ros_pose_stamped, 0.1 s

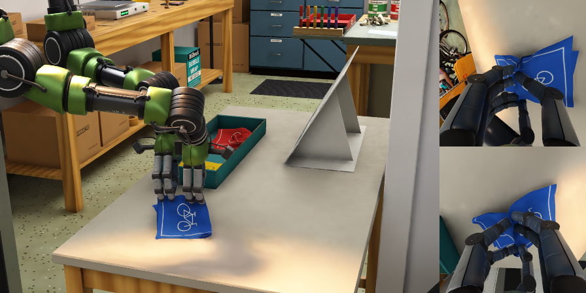R 535 25 56, 0 2 -100, 14 -99 -2, 0, tips 0 -10 145, 12 7 145, -12 7 145. L 469 9 59, 17 -53 -83, -1 84 -54, 0, tips 0 12 144, 12 -5 145, -12 -3 146. Base. Camera 1007 -1136 621, -32 89 -34, 94 33 -1
right_pose: {position: {x: 0.5350, y: 0.0255, z: 0.0563}, orientation: {x: -0.998, y: -0.068, z: 0.000, w: 0.008}}
right_gripper: {position: 0.0000}
right_thumb: {thumb_x: 0.0000, thumb_y: -0.0098, thumb_z: 0.1454}
right_index: {index_x: 0.0115, index_y: 0.0068, index_z: 0.1451}
right_middle: {middle_x: -0.0115, middle_y: 0.0072, middle_z: 0.1453}
left_pose: {position: {x: 0.4693, y: 0.0093, z: 0.0588}, orientation: {x: -0.029, y: 0.956, z: -0.280, w: 0.082}}
left_gripper: {position: 0.0000}
left_thumb: {thumb_x: 0.0000, thumb_y: 0.0119, thumb_z: 0.1438}
left_index: {index_x: 0.0115, index_y: -0.0052, index_z: 0.1451}
left_middle: {middle_x: -0.0115, middle_y: -0.0029, middle_z: 0.1455}
base: {forward: 0.0000, left: 0.0000, turn_left: 0.000}

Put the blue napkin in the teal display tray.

right_pose: {position: {x: 0.5347, y: 0.0213, z: 0.0746}, orientation: {x: -0.999, y: -0.050, z: 0.000, w: 0.003}}
right_thumb: {thumb_x: 0.0000, thumb_y: -0.0041, thumb_z: 0.1431}
right_index: {index_x: 0.0115, index_y: 0.0046, index_z: 0.1449}
right_middle: {middle_x: -0.0115, middle_y: 0.0053, middle_z: 0.1447}
left_pose: {position: {x: 0.4676, y: 0.0121, z: 0.0781}, orientation: {x: -0.026, y: 0.958, z: -0.276, w: 0.076}}
left_thumb: {thumb_x: 0.0000, thumb_y: 0.0043, thumb_z: 0.1403}
left_index: {index_x: 0.0115, index_y: 0.0007, index_z: 0.1423}
left_middle: {middle_x: -0.0115, middle_y: 0.0041, middle_z: 0.1426}
base: {forward: 0.0000, left: -0.0002, turn_left: 0.000}
